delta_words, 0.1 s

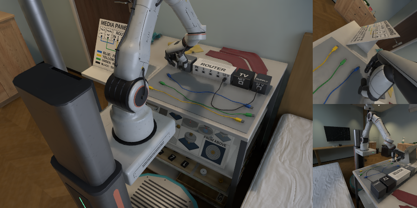R 65 713 1152, 12 98 18, -73 -3 68, 10, tips 24 44 155, 25 89 157, 9 61 106, -14 57 94, -30 55 85. Base. Camera 797, -5 65 76, 100 8 0

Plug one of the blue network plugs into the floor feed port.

R left 10 down 4 away 8 tipaway 1 ccw 9 close 1t500500500i500500500m500500500r500500500l500500500
